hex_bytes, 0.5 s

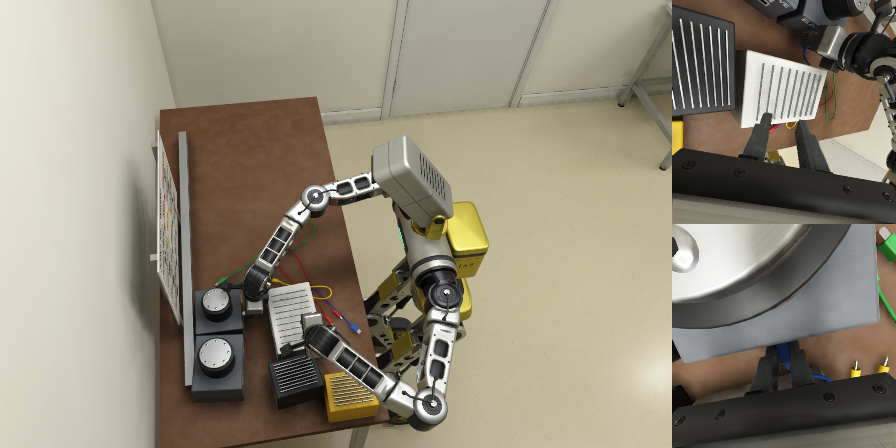R -195 1649 839, -17 99 -3, -16 0 99, 14. L -18 1477 702, -24 81 54, -14 -57 81, 30. Base. Camera 1704, 4 81 58, 100 -5 0

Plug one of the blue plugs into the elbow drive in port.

81880A7F7800800800FFF8007F4803800800800B95800800800
